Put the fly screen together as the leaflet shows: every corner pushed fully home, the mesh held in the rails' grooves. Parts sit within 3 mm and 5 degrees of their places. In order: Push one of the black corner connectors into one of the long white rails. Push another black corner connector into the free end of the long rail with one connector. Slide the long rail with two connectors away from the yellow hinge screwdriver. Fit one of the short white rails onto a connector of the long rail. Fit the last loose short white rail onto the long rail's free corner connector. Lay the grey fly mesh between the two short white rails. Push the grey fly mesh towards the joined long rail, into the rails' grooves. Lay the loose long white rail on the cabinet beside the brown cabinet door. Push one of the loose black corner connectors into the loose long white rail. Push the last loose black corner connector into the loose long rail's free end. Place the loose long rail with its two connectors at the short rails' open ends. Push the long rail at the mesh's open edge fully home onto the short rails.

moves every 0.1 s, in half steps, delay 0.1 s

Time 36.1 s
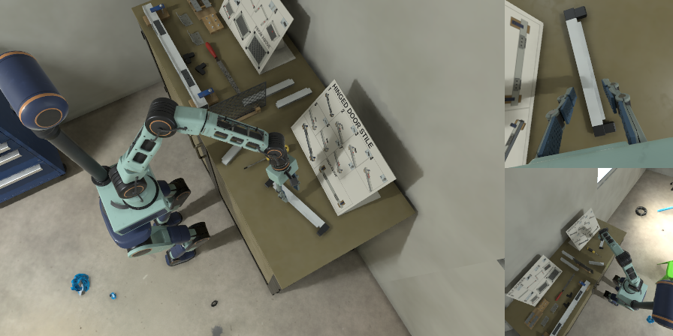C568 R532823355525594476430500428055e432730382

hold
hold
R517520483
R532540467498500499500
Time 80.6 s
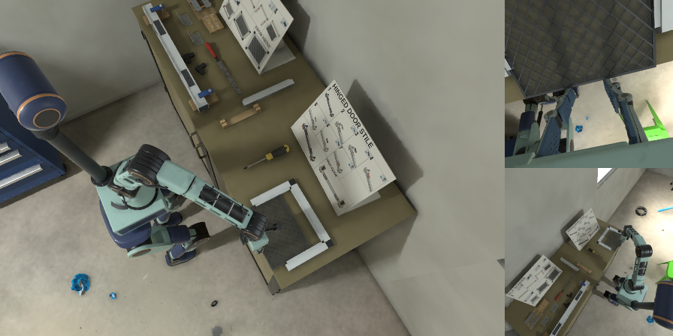C568 R497833310496600499548501412060e428726343

R571500538504502491500
R578500543
R509506504500500500503 B500500500
R507506503
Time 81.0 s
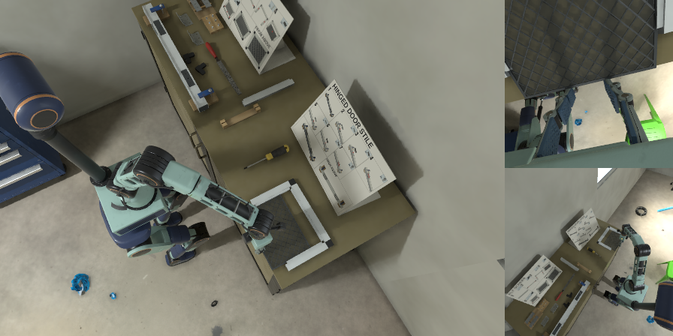C568 R497833310490599496548501413060e431728344

hold
R509502504505500493496
R509502505504500495500
hold
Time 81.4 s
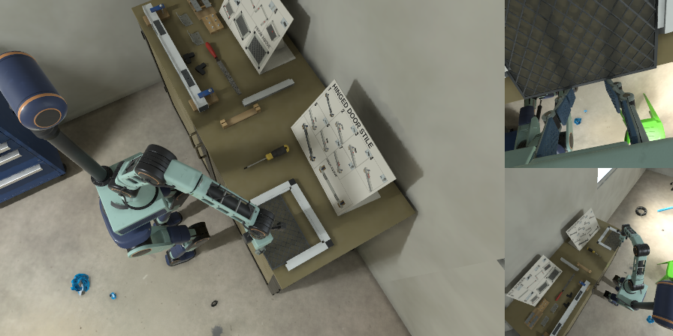C568 R497834310491600496548501412060e430728344

R505502504
R503502503
R501500503
R500500500
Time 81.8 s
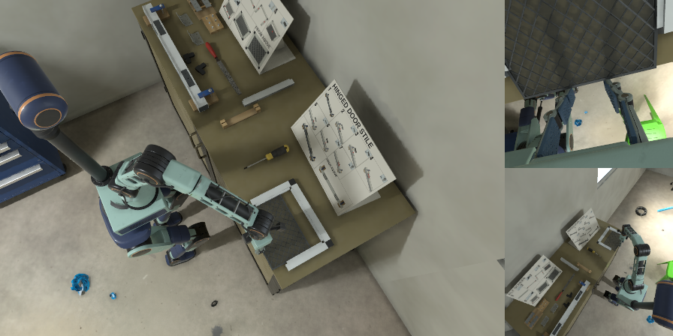C568 R497834310492600497548501412061e430727344

R496498500502500494500
R492494499504502489500
R492494499504502489500
R498498499504500491500
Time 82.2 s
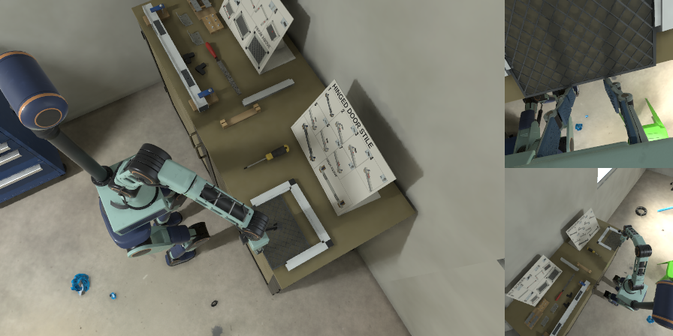C568 R496833310498600499547500412060e426725344

R502500501502500494500
R500500500
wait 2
R502502501
R506502502499500502500
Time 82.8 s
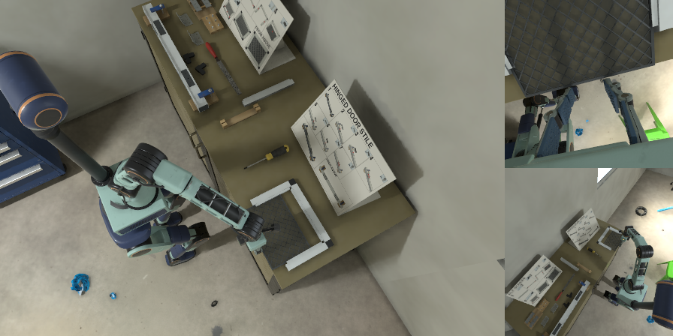C568 R496833310500600500547500412061e425724343

R509502504
R510500506
R510500506
R510500506
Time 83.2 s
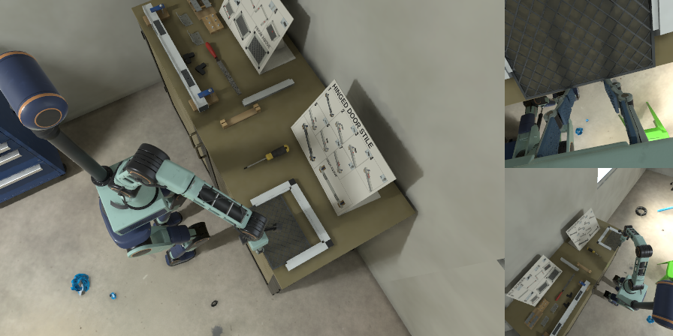C568 R498833311500600500547500412061e426725344

R509500505
R509500505
R510500506
R511500504
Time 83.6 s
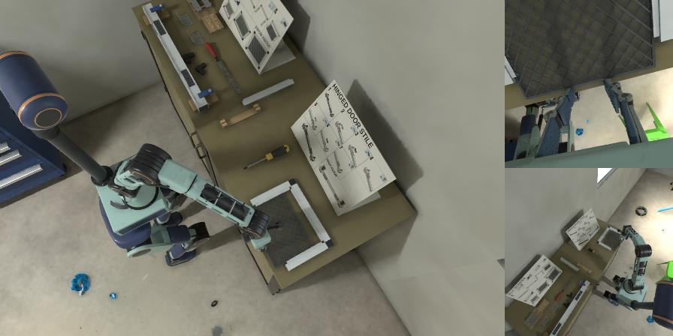C568 R500833312500600500547500412060e428726344

R511500504
R509500505
R510500506
R510500506
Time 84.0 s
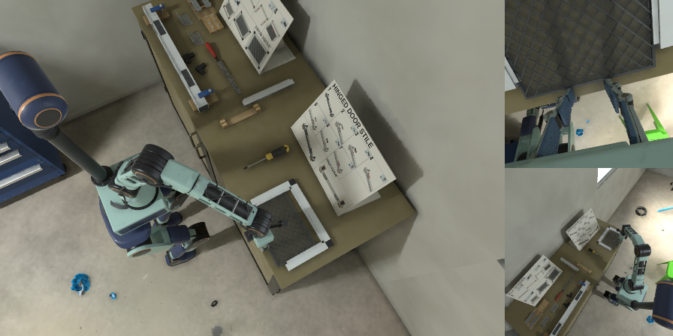C568 R502833313500600500547500412061e429727344

R510500506
R509500505
R509500505
R510500506
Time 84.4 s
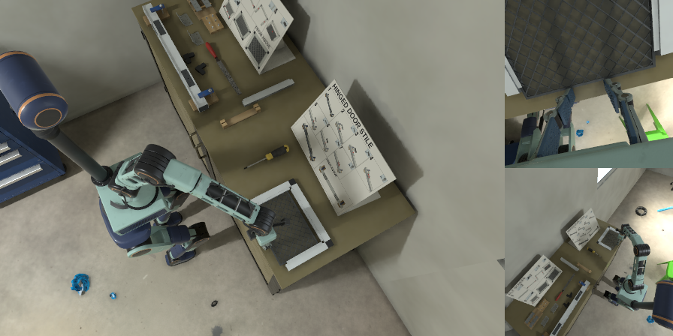C568 R505833314500600500547500412060e430727344

R511500504
R509500504
R509500505
R509500505
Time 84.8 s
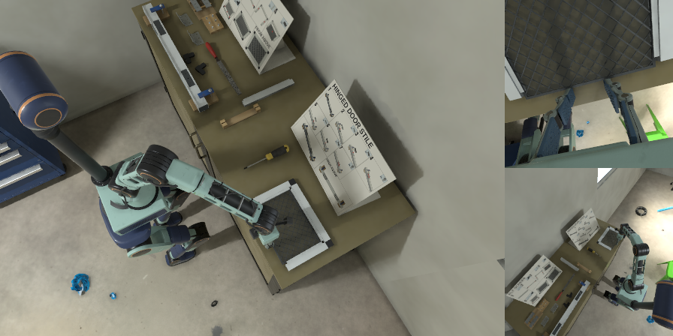C568 R507833315500600500547500412060e432728344

R509500505
R507500503
hold
R502502501
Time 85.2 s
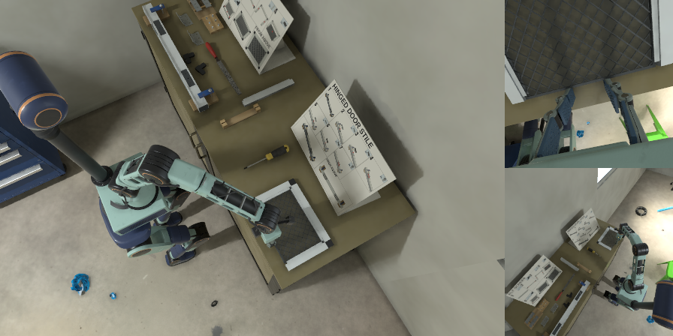C568 R509833316500600500547500412061e433729344

hold
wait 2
R496496499
R494488498
R494472498
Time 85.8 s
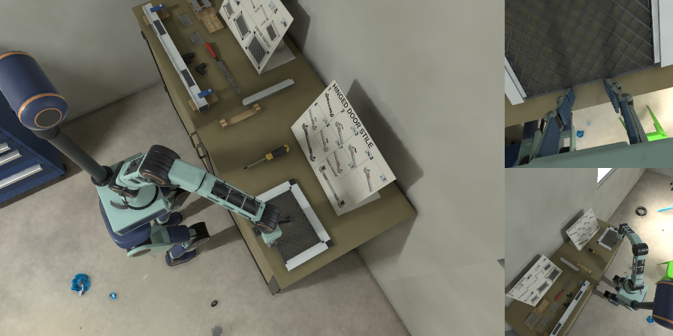C568 R508833316500600500547500412061e432728344

R496456505500500500494
R493444534501500498500
R490444565501500496500
R486458587501500492500
